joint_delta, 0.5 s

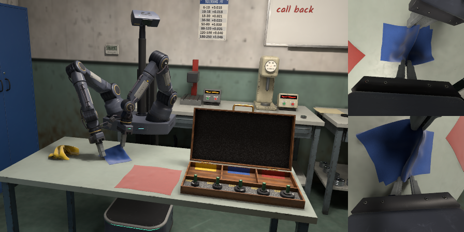R joints 6 56 14 98 -30 20 -109, 510 -58 25, 15 37 -92, 65 66 37, 22. L joints -20 47 0 108 -35 28 6, 442 33 72, 11 -11 -99, -70 -71 0, 5. Torso joints 597. Base. Camera 1917 612 636, -95 -18 -24, -20 98 3

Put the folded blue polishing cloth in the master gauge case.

R496501501494500502502485 L500500500500500500500502 B500500500
